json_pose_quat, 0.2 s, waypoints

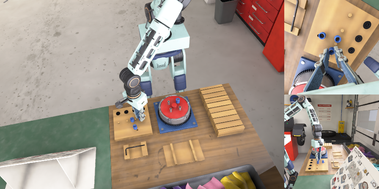R 466 -186 54, 1 0 -100, -76 -65 0, 18. Base. Camera 1024 -134 903, -63 -2 -77, 13 98 -13
{"arm": {"position": [0.466, -0.186, 0.054], "rotation": [0.001, -0.908, 0.418, -0.002], "gripper": 0.018}, "base": [0.000, 0.000, 0.000]}

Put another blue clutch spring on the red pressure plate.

{"arm": {"position": [0.466, -0.185, 0.060], "gripper": 0.011}}
